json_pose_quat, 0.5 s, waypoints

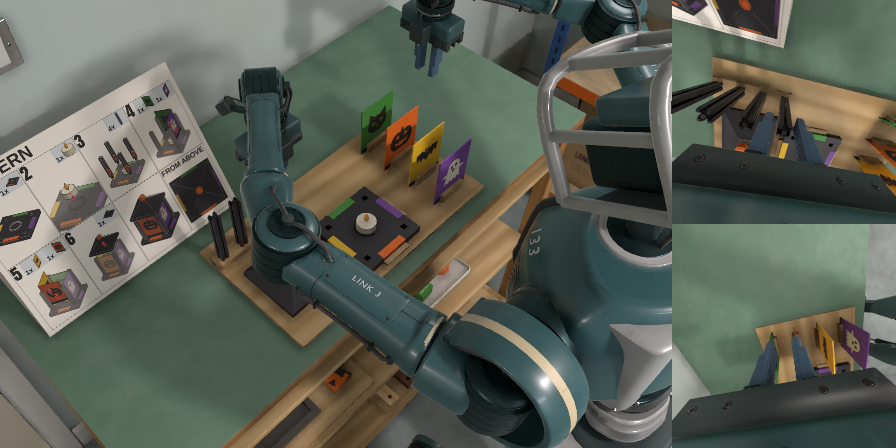R 554 -276 191, 0 0 -100, -100 1 0, 22. L 599 89 130, 0 0 -100, -1 -100 0, 29. Base. Camera -59 594 1050, 43 -44 -79, -72 -70 -1
{"right": {"position": [0.554, -0.276, 0.191], "rotation": [0.002, -0.705, 0.709, -0.001], "gripper": 0.022}, "left": {"position": [0.599, 0.089, 0.130], "rotation": [0.001, 1.000, -0.003, 0.000], "gripper": 0.029}, "base": [0.000, 0.000, 0.000]}

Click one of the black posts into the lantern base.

{"left": {"position": [0.599, 0.089, 0.128], "rotation": [0.002, 1.000, -0.003, -0.003], "gripper": 0.000}}
